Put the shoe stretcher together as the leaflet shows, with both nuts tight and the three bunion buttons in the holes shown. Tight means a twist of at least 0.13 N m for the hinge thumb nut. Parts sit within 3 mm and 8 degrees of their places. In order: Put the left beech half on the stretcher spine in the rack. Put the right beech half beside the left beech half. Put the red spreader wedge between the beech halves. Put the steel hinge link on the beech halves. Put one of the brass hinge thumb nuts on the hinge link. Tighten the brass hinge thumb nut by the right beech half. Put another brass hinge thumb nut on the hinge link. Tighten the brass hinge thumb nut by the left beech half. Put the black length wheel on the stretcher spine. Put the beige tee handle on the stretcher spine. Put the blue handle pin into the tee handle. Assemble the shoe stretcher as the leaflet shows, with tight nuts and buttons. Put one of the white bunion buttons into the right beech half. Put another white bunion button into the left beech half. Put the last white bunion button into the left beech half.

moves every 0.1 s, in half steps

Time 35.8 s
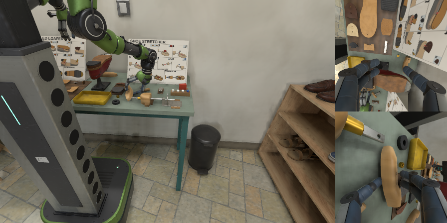C534 R446611463430570484432428483036t500473645i512527647m488526646e427518409 L352544510500600500501500600050t500534645i512467647m488467647e321518417

R510500498t500498501
R510500498t500497501
R510498498
R511496499t500496501
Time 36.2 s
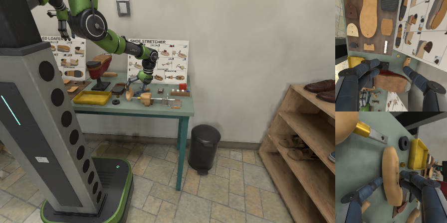C534 R448610463430570484432428483037t500473645i512527647m488527646e428518410 L352544510500600500501500600050t500534645i512467647m488467647e321518417

R513494500
R513492500t500496500
R513488500t500497500
R514484502t500501500
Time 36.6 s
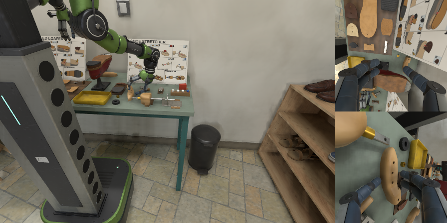C534 R451609464430570483432428483041t500469646i512527647m488527646e428518411 L352544510500600500501500600050t500534645i512467647m488467647e321518417

R516478501
R516474501
R513474500
R509482500
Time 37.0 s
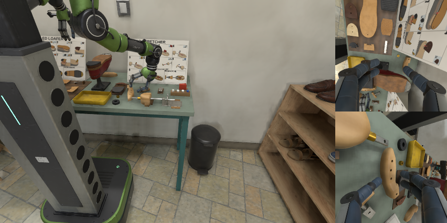C534 R454605464430570484432428483039t500471646i512527647m488527646e428518411 L352544510500600500501500600050t500534645i512467647m488467647e321518417

R504490498
hold
hold
hold
R499498498496510500500t500496500i500504500m500505501
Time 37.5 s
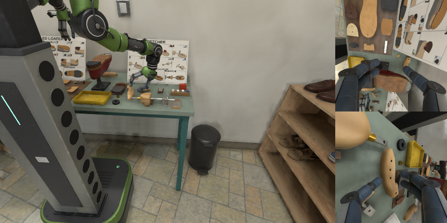C534 R454604464430570484432428483039t500471646i512527647m488527646e428518411 L352544510500600500501500600050t500534645i512467647m488467647e321518417

R498494496493520499500
R498492496488530499500m500504500
R496490495486536498500
R497490497483540497500
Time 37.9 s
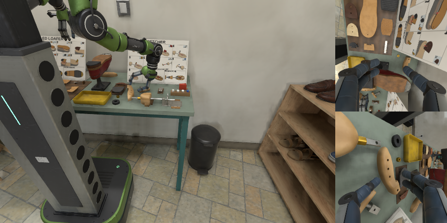C534 R454603464429570492430428502047t500468646i512531647m488531647e427518410 L352544509500600500501500600050t500534645i512467647m488467647e321518417

R494490496480542496500
R495490498480542496500
R494490496481542498500
R496492495483542497500
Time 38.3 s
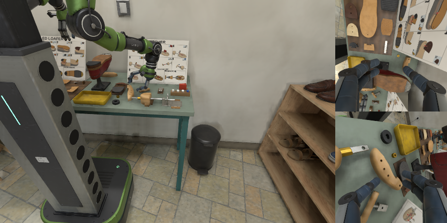C534 R453601464429571503433432528047t500468646i512531647m488531646e426518409 L352544510500600500501500600050t500534645i512467647m488467647e321518417

R497494497483542497500
R495494498483542497500
R494496496481544498500
R494496496483544497500
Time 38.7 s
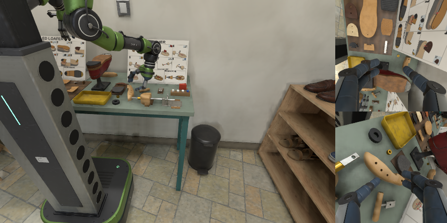C534 R452601464433573513442438553047t500468646i512531647m488531646e424518407 L352544510500600500501500600050t500534645i512467647m488467647e321518417

R495496498483542497500
R493496499483542497500
R493496499481542498500
R492498497481542498500
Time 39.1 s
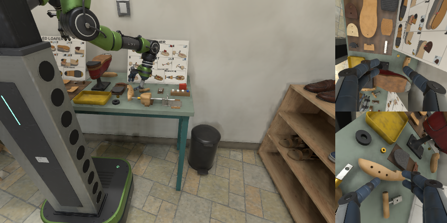C534 R451600464439576522458446573047t500468646i512531647m488531646e423517405 L352544510500600500501500600050t500534645i512467647m488467647e321518417

R494498496483542497500
R494498496483542497500
R495498498483542497500
R493496499481542498500
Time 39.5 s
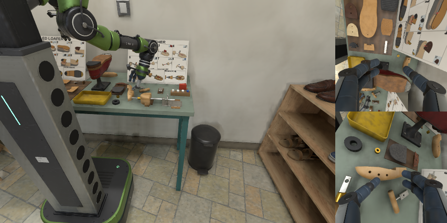C534 R450600464448581529478455587047t500468646i512531647m488531646e421517403 L352544509500600500501500600050t500534645i512467647m488467647e321518417

R492496497481542498500
R492496497483542497500
R492498497483542497500
R493498499483542497500
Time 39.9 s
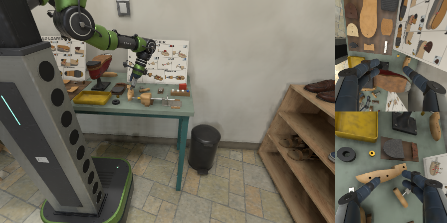C534 R449599464458585532502466594047t500468646i512531647m488531646e420516401 L352544509500600500501500600050t500534645i512467647m488467647e321518417

R495498498483542497500
R495498498483542497500
R495500498483542497500
R493500499481542498500
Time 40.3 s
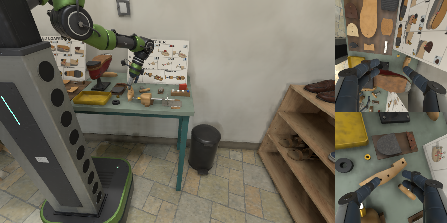C534 R448599464468589532526476593047t500468646i512531647m488531646e419516399 L352544509500600500501500600050t500534645i512467647m488467647e321518417

R493500499481544498500
R494498501483544497500
R494498501483542497500
R494500501483542497500
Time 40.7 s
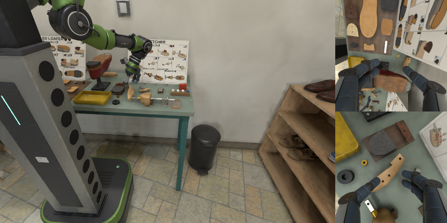C534 R447599464479593529550485585047t500468646i512531647m488531646e419516398 L352544509500600500501500600050t500534645i512467647m488467647e321518417

R493500499483542497500
R493500499484542499500
R496500500484542499500
R496502500483542497500
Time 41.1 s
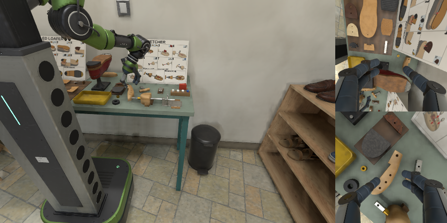C534 R446600464487596523571493570047t500468646i512531647m488531646e420516397 L352544509500600500501500600050t500534645i512467647m488467647e321518417

R496502500483544497500
R493504499483544497500
R493504499483542497500
R495508498483542497500
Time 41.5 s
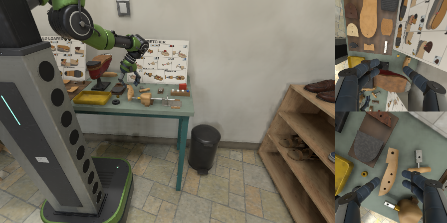C534 R445600464495599514587497550047t500468646i512531647m488531646e420516396 L352544509500600500501500600050t500534645i512467647m488467647e321518417

R496508500484542499500
R496510500484542499500
R496510500484542499500
R496510500486538498500
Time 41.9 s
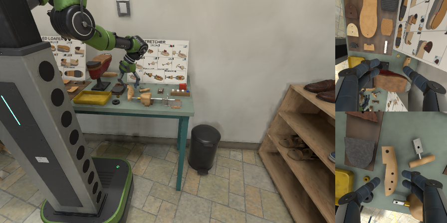C534 R444602465498600505597500525047t500468646i512531647m488531646e421516397 L352544509500600500501500600050t500534645i512467647m488467647e321518417

R497508499488530499500
R499506498493518499500
R499502498
hold
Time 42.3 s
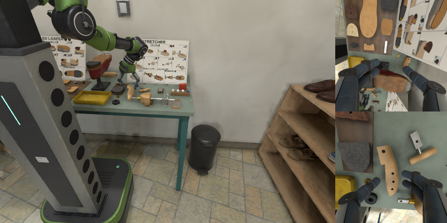C534 R444604465499600500599501514047t500468646i512531647m488531646e422516398 L352544510500600500501500600050t500534645i512467647m488467647e321518417

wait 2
R499504498
R499508498
R499516498
R501520497
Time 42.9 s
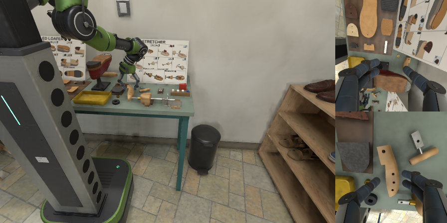C534 R444605465499600500599501515047t500468646i512531647m488531646e422516398 L352544509500600500501500600050t500534645i512467647m488467647e321518417

R501526497
R501526497
R499526498
R499524498
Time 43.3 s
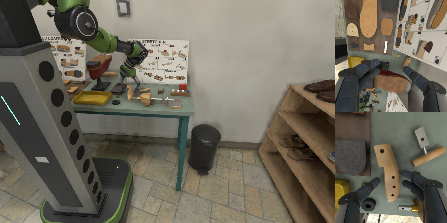C534 R444610464499600500599501515047t500468646i512531647m488531646e423517400 L352544510500600500501500600050t500534645i512467647m488467647e321518417

R499520498
R499514498
R500508500
hold
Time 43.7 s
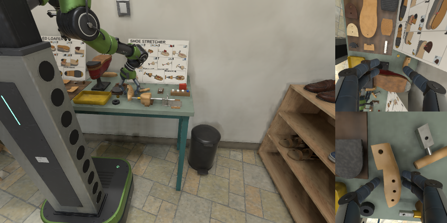C534 R444613465499600500599501515047t500468646i512531647m488531646e424517401 L352544510500600500501500600050t500534645i512467647m488467647e321518417

R499500498
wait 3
R502500499t500505499i500495499m500496500
R502500499499498503500i500494499m500495500
Rt500505500
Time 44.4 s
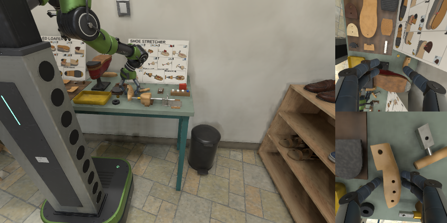C534 R444613465499600500599501515041t500471645i512528646m488529646e424517401 L352544509500600500501500600050t500534645i512467647m488467647e321518417

Rt500504500i500495500m500495500
Rt500504500i500496500m500495500
Rt500505500i500496500m500495500
Rt500502500i500496500m500499500
